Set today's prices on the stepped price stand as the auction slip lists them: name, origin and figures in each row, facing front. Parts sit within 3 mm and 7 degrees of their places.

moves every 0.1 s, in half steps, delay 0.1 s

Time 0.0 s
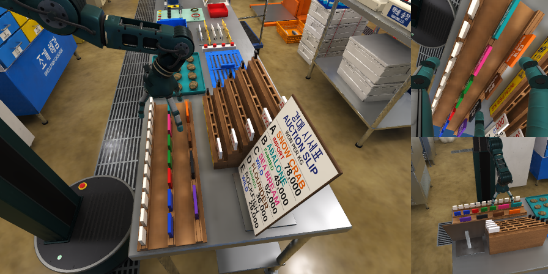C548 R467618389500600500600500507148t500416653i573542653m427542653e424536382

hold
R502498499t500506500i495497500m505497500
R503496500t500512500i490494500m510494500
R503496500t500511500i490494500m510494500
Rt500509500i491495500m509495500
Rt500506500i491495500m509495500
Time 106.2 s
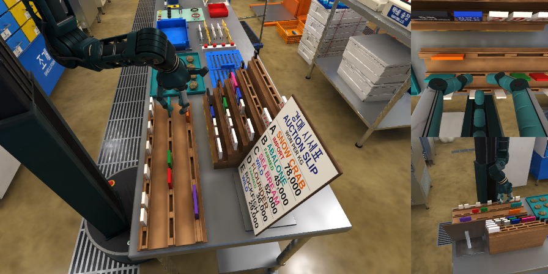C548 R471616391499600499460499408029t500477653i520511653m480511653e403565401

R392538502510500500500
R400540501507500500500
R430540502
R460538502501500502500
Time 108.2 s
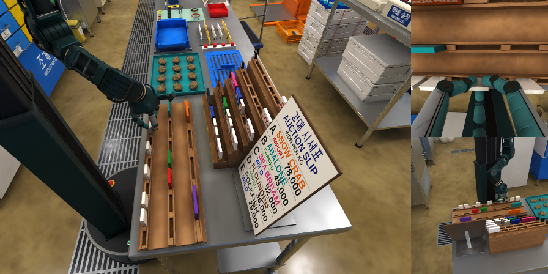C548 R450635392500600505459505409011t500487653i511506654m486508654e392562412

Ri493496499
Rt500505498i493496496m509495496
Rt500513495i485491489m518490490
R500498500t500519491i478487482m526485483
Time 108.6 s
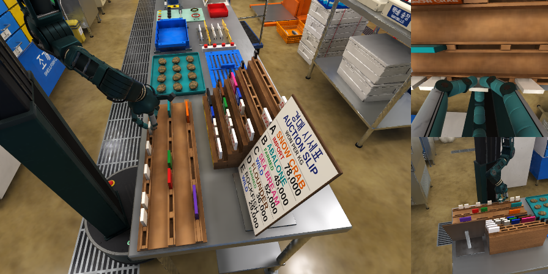C548 R450635392500600505459505409006t500490651i507504653m486508653e392562412

R501488502t500516491i478487482m527484482
R501478502
R501482502
hold
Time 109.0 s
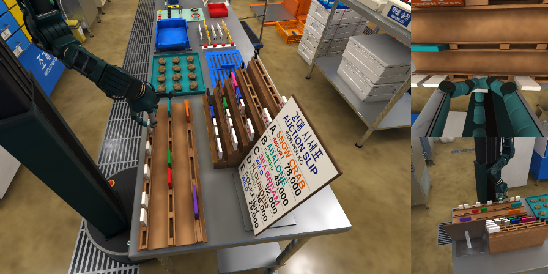C548 R450632392500600505459504409003t500493650i506503651m487508653e391562412

hold
hold
R500480497
R504458495
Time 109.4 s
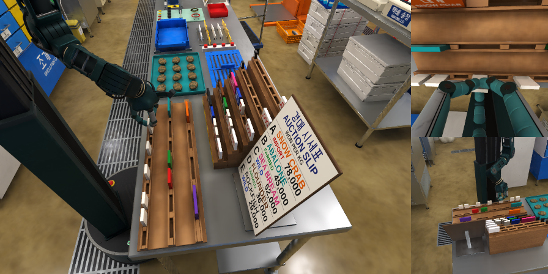C548 R450631392500600505459505409003t500493650i506503651m487508653e391562412

R519436496498500501500
R538426497496500501500
R562430494496500501500
R583444489494500502500
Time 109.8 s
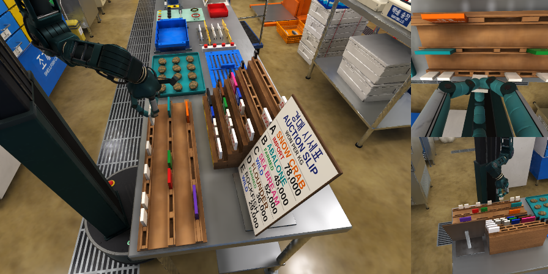C548 R457617391499600503459502409003t500493650i506503651m487508653e394563408

R599458483494500502500
R602470477494500502500
R602474477493500500500
R599476480491500501500
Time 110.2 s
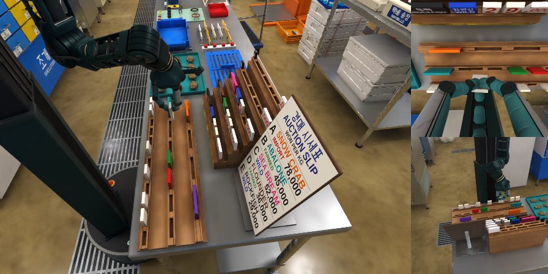C548 R478609387498600497459497409003t500493650i506503651m487508653e412565397

R601478479491500501500
R602482477493500500500
R605480478493500500500
R605478481493500500500
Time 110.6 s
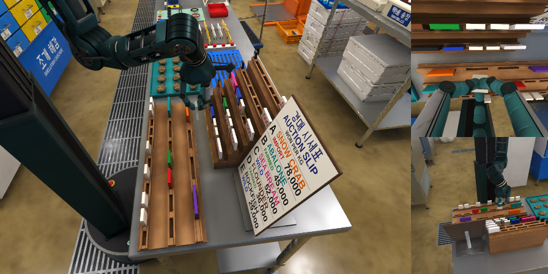C548 R499605382496600492459491409003t500493649i506503651m487508653e433562390

R603478482493500500500
R600482481493500500500
R598494485494500499500
R591506493496500498500
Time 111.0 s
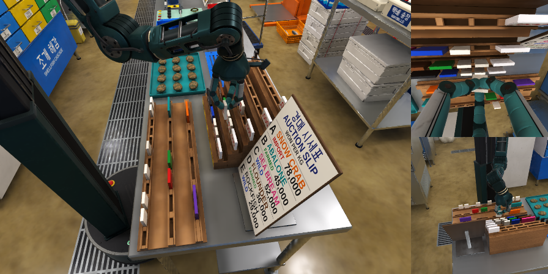C548 R521602378495599487459486410003t500493649i506503651m487508653e453553386

R570514501
R548514505
R522510504
R506502501
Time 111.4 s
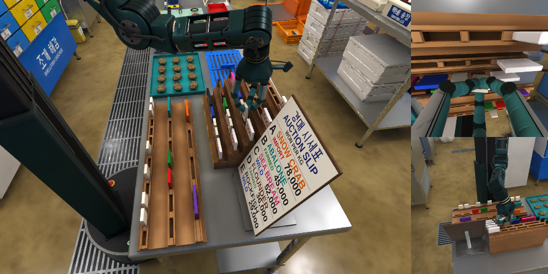C548 R532605378495599486459485410003t500493649i506503651m487508653e463546386

hold
hold
R498500497500498500500
R496500495500496500500
